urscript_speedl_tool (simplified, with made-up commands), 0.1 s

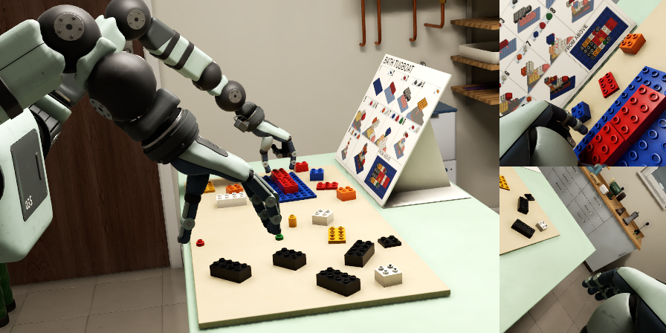R -49 275 737, 0 100 0, 97 0 23, 81, tips 13 -10 103, 18 89 104, 3 89 105, -11 90 102. L 33 433 1540, 1 100 0, -98 1 -21, 28, tips 13 -11 105, 13 -67 106, 5 -37 62, -8 -34 56. Base. Camera 490, -2 27 96, 100 8 0

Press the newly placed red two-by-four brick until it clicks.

right: speedl(in_tool([0.000, 0.000, 0.000, 0.00, 0.00, 0.00]), a=5)
right: rq_move(0)
right: set_thumb([0.000, 0.000, 0.000])
right: set_index([0.000, 0.000, 0.000])
right: set_middle([0.000, 0.000, 0.000])
right: set_ring([0.000, 0.000, 0.000])
left: speedl(in_tool([-0.005, -0.001, -0.002, 0.00, 0.00, 0.00]), a=5)
left: rq_move(165)
left: set_thumb([0.000, 0.000, 0.000])
left: set_index([0.000, 0.000, 0.000])
left: set_middle([0.000, 0.000, 0.000])
left: set_ring([0.000, 0.000, 0.000])
set_base([0.000, 0.000, 0.00])
